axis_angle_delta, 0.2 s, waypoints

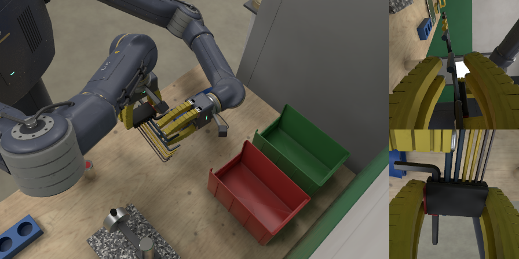R 424 9 1072, 0 0 -100, -51 -86 0, 72. L 506 -25 1073, -50 -86 0, 0 0 100, 27. Camera 729 -487 1929, -15 51 -85, 93 37 6

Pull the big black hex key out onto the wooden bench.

right position: 0.0 0.0 0.1; rotation: -0.90 -0.43 -0.11 0.4; gripper: 6.3
left position: -2.4 2.3 0.2; rotation: -1.00 -0.08 0.05 0.7; gripper: 2.6
